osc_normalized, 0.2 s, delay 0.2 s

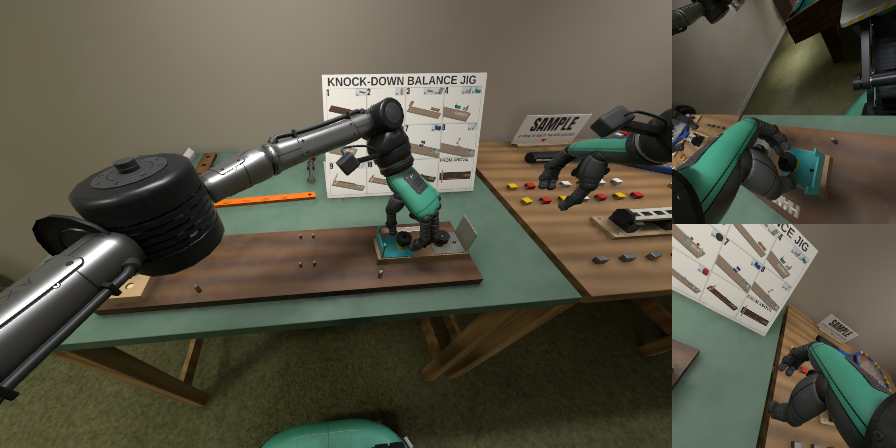R 474 -469 145, 0 0 -100, 98 -21 0, 46, tips 15 16 124, 24 78 126, 7 77 125, -10 40 66, -21 39 59. L 447 -175 73, 0 0 -100, 73 69 0, 35, tips 15 -22 124, 24 -72 125, 6 -72 125, -10 -42 61, -22 -40 55. Base. Head -5 38. Camera 146 -8 433, 69 -7 -72, -9 -100 1

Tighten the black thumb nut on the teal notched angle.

[0.000, 0.000, 0.000, 0.000, 0.000, 0.000, 0.03, 0.000, 0.000, 0.000, 0.000, 0.000, 0.000, 0.000, 0.000, 0.000, 0.000, 0.000, 0.000, 0.000, 0.000, 0.000, 0.003, 0.004, 0.003, 0.007, -0.001, 0.475, 0.27, 0.000, 0.000, 0.000, 0.000, 0.000, 0.000, 0.000, 0.000, 0.000, 0.000, 0.006, 0.009, -0.003, 0.001, 0.007, 0.000, 0.000, 0.000, 0.000, 0.000]
